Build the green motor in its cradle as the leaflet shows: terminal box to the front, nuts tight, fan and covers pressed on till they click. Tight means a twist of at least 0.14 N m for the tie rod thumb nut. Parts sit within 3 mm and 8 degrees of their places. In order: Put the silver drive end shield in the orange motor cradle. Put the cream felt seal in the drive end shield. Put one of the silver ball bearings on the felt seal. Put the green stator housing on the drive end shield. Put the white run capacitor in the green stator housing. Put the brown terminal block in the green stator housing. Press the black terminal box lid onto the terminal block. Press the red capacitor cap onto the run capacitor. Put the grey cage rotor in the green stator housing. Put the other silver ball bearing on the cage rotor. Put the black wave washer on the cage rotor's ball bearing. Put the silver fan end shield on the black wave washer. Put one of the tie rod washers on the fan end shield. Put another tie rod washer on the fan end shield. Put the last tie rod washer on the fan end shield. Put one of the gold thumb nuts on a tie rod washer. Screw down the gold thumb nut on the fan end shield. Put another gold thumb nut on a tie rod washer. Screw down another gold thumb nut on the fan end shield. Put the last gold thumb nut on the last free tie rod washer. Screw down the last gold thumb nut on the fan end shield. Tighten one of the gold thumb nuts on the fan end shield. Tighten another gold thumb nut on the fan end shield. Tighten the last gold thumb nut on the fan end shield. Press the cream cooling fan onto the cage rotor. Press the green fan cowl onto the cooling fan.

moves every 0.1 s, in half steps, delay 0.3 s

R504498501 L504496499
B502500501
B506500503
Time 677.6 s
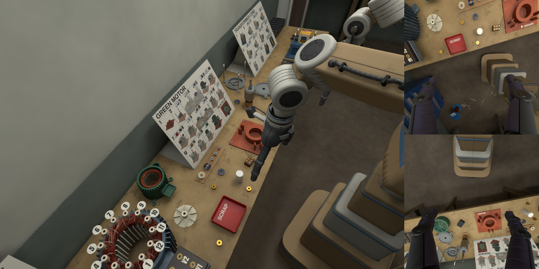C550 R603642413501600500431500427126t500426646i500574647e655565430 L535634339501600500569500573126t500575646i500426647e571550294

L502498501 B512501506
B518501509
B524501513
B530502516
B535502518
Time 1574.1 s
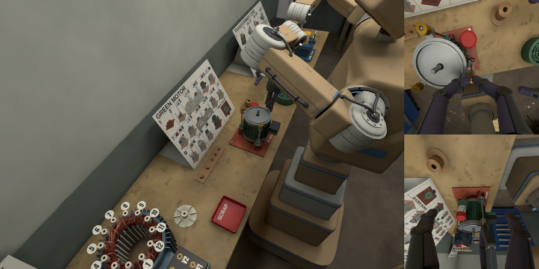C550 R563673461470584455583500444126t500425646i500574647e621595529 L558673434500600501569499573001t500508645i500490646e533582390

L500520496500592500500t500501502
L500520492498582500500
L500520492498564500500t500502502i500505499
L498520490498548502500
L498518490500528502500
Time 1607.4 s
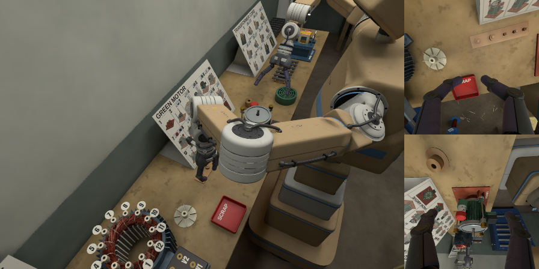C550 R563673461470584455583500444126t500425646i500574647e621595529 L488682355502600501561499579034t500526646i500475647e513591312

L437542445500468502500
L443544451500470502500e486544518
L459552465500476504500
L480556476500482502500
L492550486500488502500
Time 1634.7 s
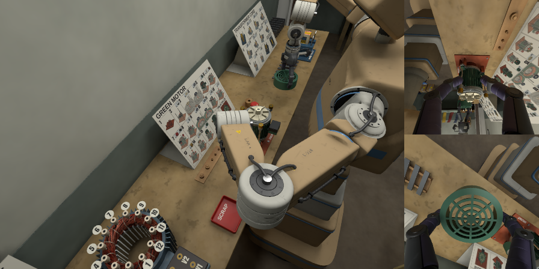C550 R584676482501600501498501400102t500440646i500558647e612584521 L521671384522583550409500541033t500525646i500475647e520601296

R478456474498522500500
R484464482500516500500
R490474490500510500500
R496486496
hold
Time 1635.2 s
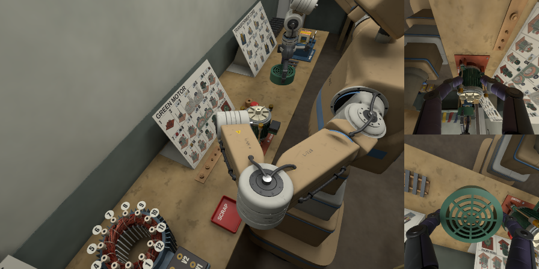C550 R577664476501600501478501403102t500440646i500558647e609573514 L521671384522583551409500541033t500525646i500475647e520601296

R504498500
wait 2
B500504500
B500516500
B500528499
B500533499
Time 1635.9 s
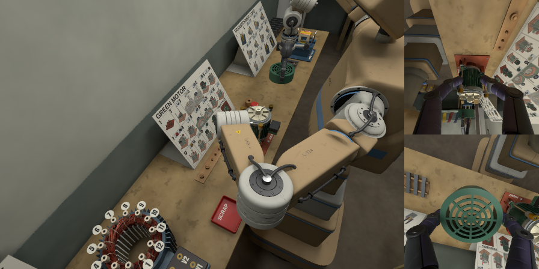C550 R577663475501600500476500403102t500440646i500558647e609572513 L521671384522583551409500541033t500525646i500475647e520601296

B500526499
B500514500
hold
L510494512
hold
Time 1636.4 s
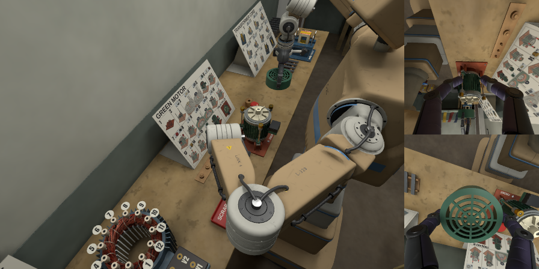C550 R570662463501600501476501403102t500440646i500558647e603572502 L514671371523583551409500541033t500525646i500475647e513601285

hold
hold
hold
hold
R502498500
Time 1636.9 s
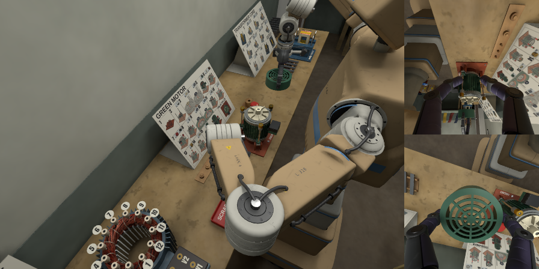C550 R571663464501600500476500403102t500440646i500558647e603572502 L515671373522583550409500541033t500525646i500475647e514601285

R496496492500502500500
R488494480500506500500
R477492468500508500500
R469490456500510502500
R465490453498512502500
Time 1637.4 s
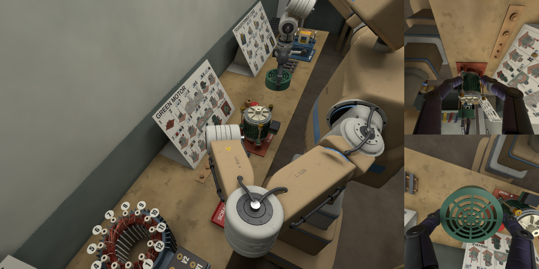C550 R570662464501600500475500403102t500440646i500558647e602572501 L515671373522583550409500541033t500525646i500475647e514601285

R465490455498514502500
R465490455498514502500
R467490453500512502500
R467494451500510500500
R469496450500510500500
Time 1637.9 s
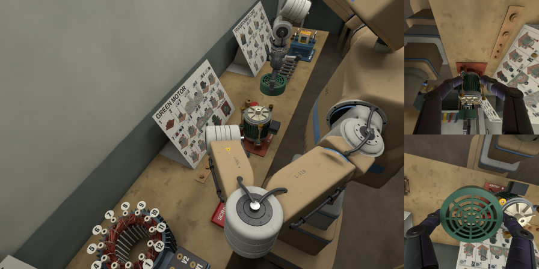C550 R561661452501600500465500406102t500440646i500558647e592572491 L515671372522583550409500541033t500525646i500475647e514601285

R471498450498508502500e471500450
R473498448498508502500
R473498450500506502500
R473498448500506502500
R475498454500506502500
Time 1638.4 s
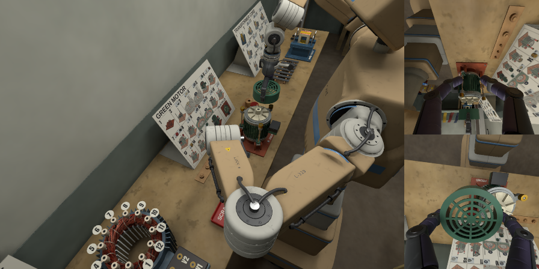C550 R552660439501600500457500410102t500440646i500558647e583572478 L515671372522583550409500541033t500525646i500475647e514601285

R477500460500506502500
R486504474
R494506486498502502500
hold
hold
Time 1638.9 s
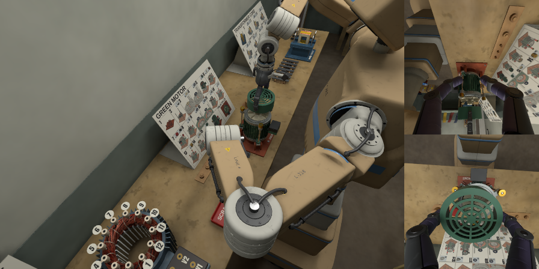C550 R544660427500600500452500412102t500440646i500558647e578573466 L515671372522583550409500541033t500525646i500475647e514601285

R504498500500500500500
R504498500
hold
hold
hold
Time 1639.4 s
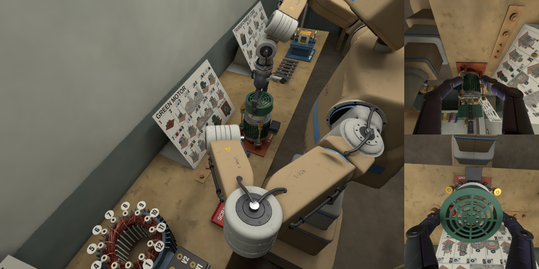C550 R544662426500600499451500413102t500440646i500558647e577574466 L515671372522583550409500541033t500525646i500475647e514601285

hold
hold
R504496502
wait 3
R504500498
R504504496
R502510496
R502516498
R502518498
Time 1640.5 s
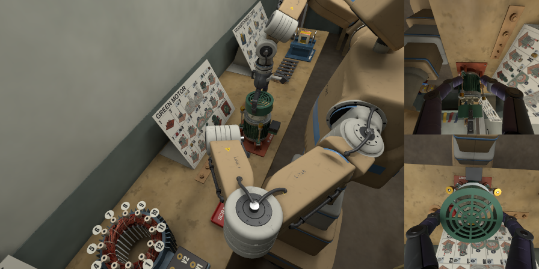C550 R544662426500600499451500413102t500440646i500558647e577574466 L515671372522583550409500541033t500525646i500475647e514601285

R504518498
R504518498
R504516500
R504512502
R504508502
